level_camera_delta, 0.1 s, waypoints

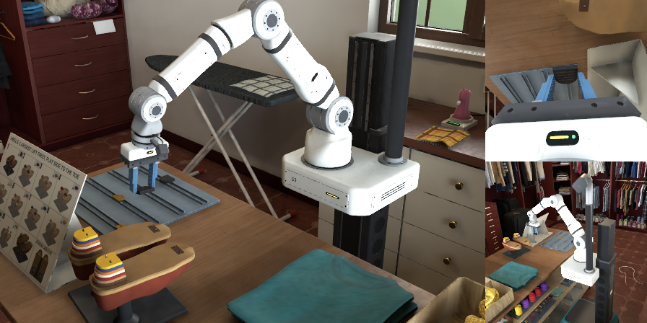R -267 610 1238, -16 98 8, -75 -7 -65, 43. Base. Camera 806, -1 41 91, 100 2 0

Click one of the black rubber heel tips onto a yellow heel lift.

R442484368505386507490 B500500500
